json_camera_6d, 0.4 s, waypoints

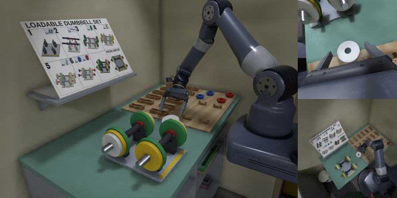R 111 61 1050, -33 92 -21, -83 -18 53, 104. Base. Camera 517, -3 -93 -37
{"arm": {"position": [0.111, 0.061, 1.050], "rotation": [-0.453, -0.349, -0.820, -0.827, -0.178, 0.533], "gripper": 0.104}, "base": [0.000, 0.000, 0.000]}

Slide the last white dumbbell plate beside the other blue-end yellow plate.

{"arm": {"position": [0.108, 0.110, 1.055], "rotation": [-0.451, -0.372, -0.811, -0.823, -0.178, 0.539], "gripper": 0.104}, "base": [0.000, 0.000, 0.000]}
